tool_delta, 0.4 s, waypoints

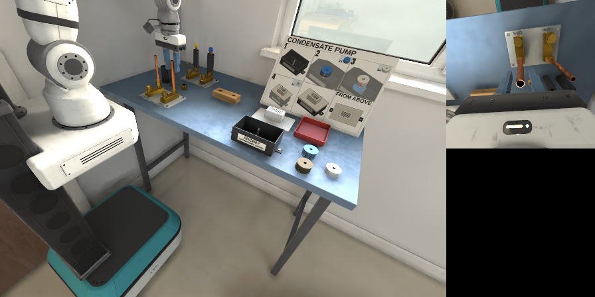R -176 287 818, 0 100 0, -84 1 54, 36. Camera 1222, 6 64 76, 100 -9 0

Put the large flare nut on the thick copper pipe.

R490501445499503509500
